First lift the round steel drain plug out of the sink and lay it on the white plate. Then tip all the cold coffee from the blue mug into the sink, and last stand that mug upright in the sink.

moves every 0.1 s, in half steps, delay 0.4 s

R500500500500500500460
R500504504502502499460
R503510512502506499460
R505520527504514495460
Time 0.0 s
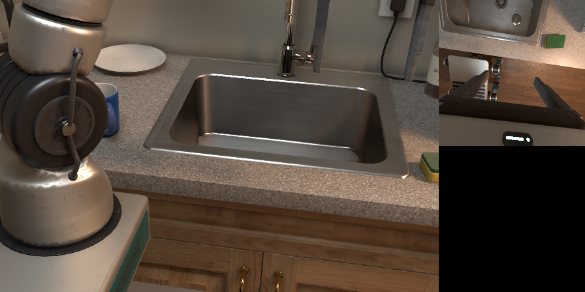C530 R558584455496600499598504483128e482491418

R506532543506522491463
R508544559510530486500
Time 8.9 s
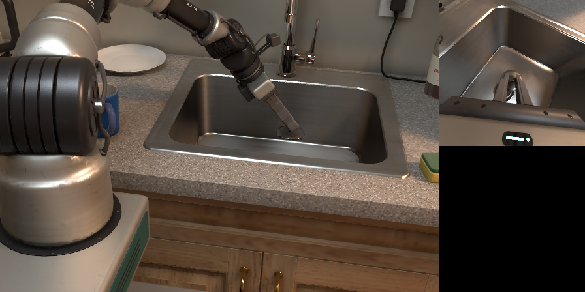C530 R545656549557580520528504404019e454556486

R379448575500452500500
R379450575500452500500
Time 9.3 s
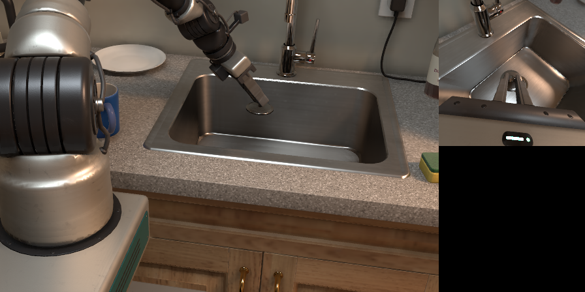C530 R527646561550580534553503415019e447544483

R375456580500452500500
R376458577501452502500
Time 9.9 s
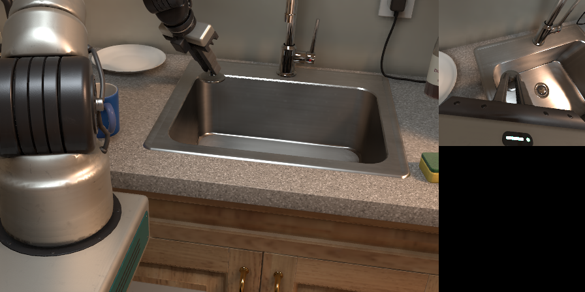C530 R498635580533580551582503443019e444533478

R369482574501450502500
R372488575501452502500
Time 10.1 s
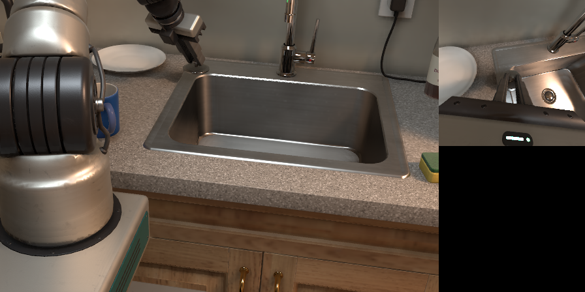C530 R488632586526580555589503454019e445532477

R378504576501456502500
R385520572501460502500
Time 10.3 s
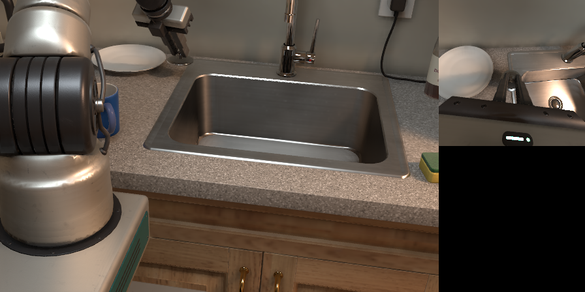C530 R478630592518580557594503467019e446532478

R405536559501468502500
R425544546503476501500
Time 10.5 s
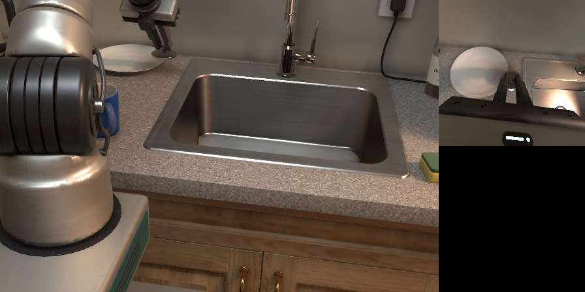C530 R467628598510580559598503480019e448534479

R451542531
R470534516
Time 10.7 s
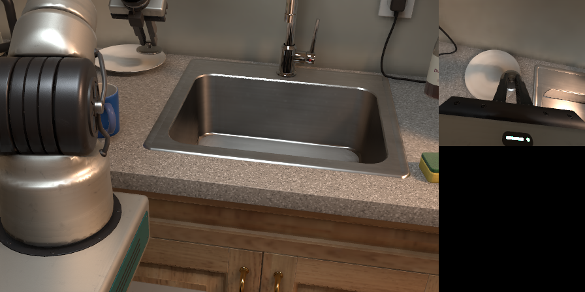C530 R457629605502580560600503492019e450539481

R486520508
hold
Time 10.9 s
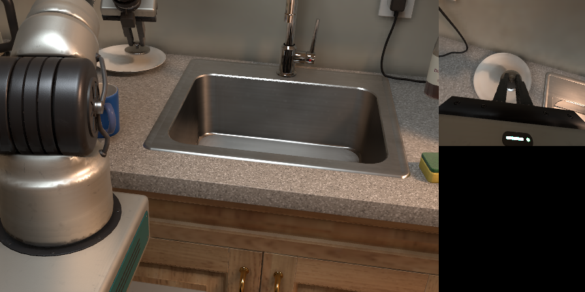C530 R450632610497580560600503501019e450547484

hold
hold
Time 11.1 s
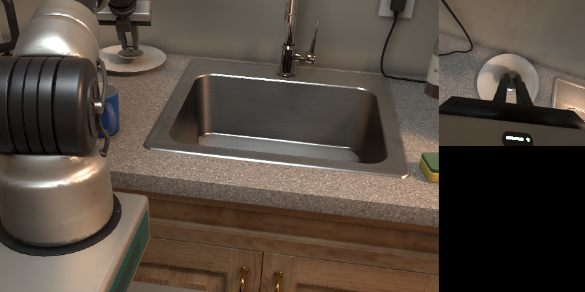C530 R446635612494580560600503505019e449553485

hold
R500502500
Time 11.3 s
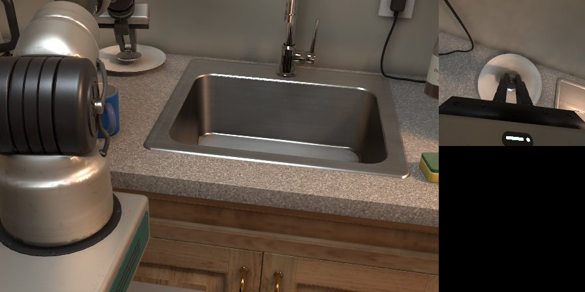C530 R445637613494580560600503506019e449556486

R502508499
R502512499
R500516500
R500516500
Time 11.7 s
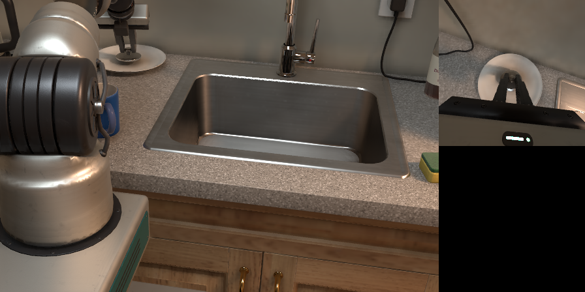C530 R445637613494580560600503506019e449557486

R498516501
R500514500
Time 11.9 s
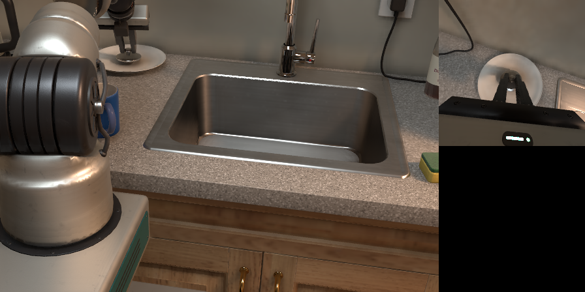C530 R445638613494579560600503505019e449557486

R500514500
R500514500
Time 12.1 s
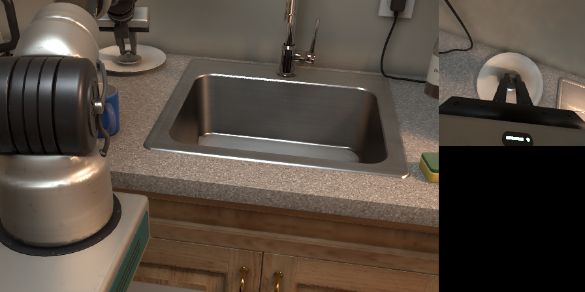C530 R445639613494579560600503505019e449557486

R500500500
hold
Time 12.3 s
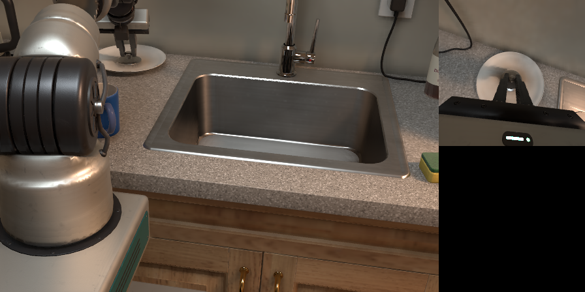C530 R445640613494579560600503505019e449558486

hold
hold
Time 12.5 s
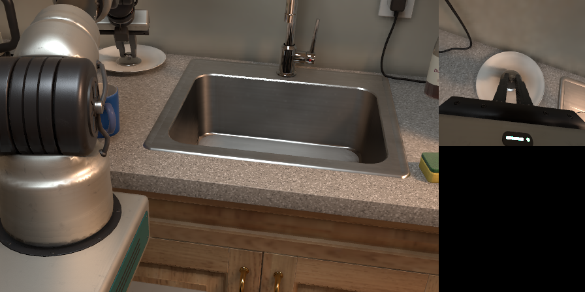C530 R445640613494579561600503505019e449559487

hold
hold
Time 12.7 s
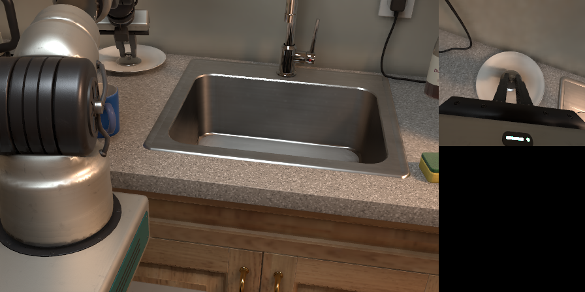C530 R445640613494579561600503505019e449559487

R500500500500498500540
R501498497500498500540
R500492493498500501540
R499484487498500501540
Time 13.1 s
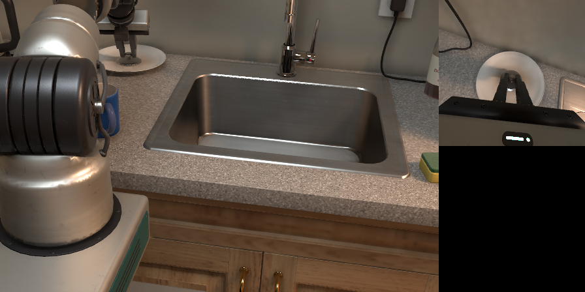C530 R445640613494579560600503505019e449559487

R501468471498498501540
R504454450500494500540
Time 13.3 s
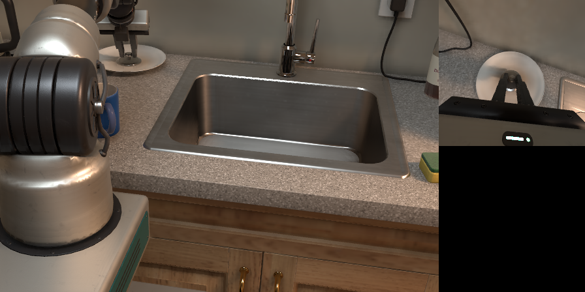C530 R445640613494579560600503506033e449559487

R505442421503488501530
R504438396503482501500
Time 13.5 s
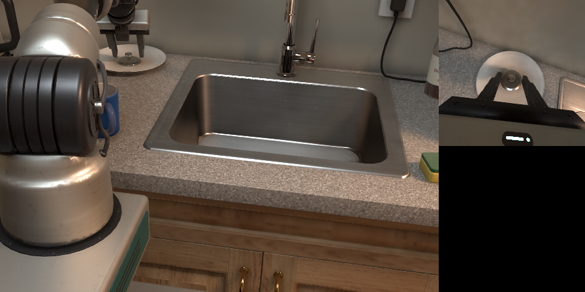C530 R445640612494580560600503506059e449558486

R501442377504478502500
R498444367504472502500
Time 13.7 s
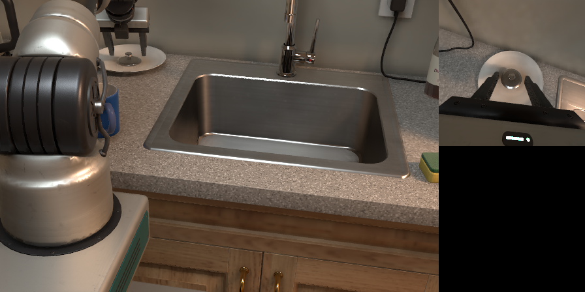C530 R445637610493580560600504506084e449554486

R494446362504470502500
R495448359504468502500
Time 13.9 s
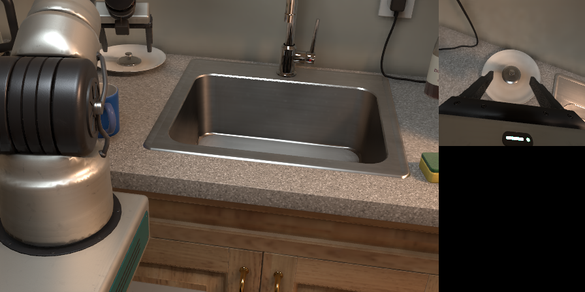C530 R445633604491579561599504510103e451544483

R494450358504466502500
R496456354505466504500
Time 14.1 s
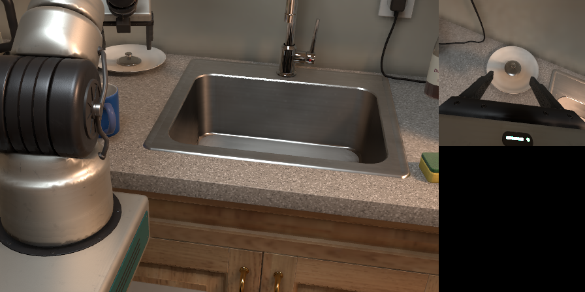C530 R446628594487578561599504516103e456531477

R496460354505466504500
R497468351507466503500
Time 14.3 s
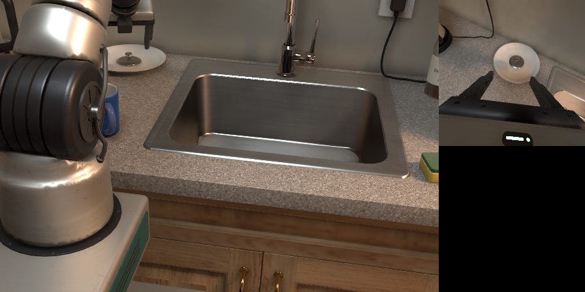C530 R446624583482577561597504524103e463521470

R496472349507466503500
R497478347507466503500
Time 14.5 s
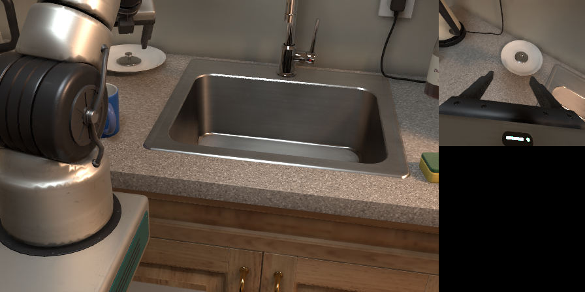C530 R446620571476576560594504533103e471514463

R498486348505468504500
R500494352505468504500
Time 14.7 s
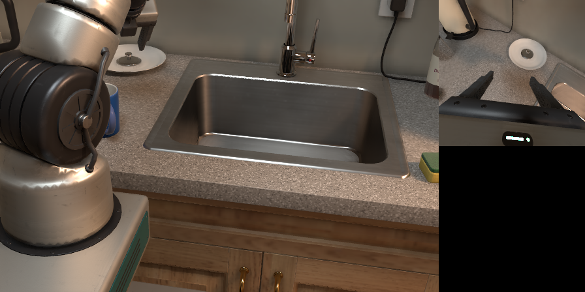C530 R446617559470575559591504541103e481509454

R502504367505472504500
R503512387505478504500
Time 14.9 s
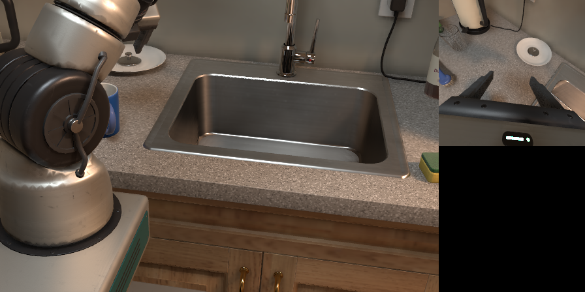C530 R446615547464574557587504549103e490507445

R502518416502484503500
R501518445
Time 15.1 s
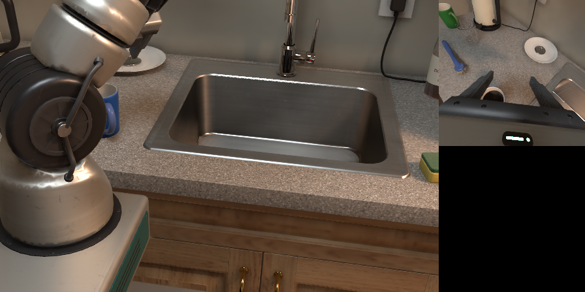C530 R446614535459573555582503557103e498506436

R502514468
hold
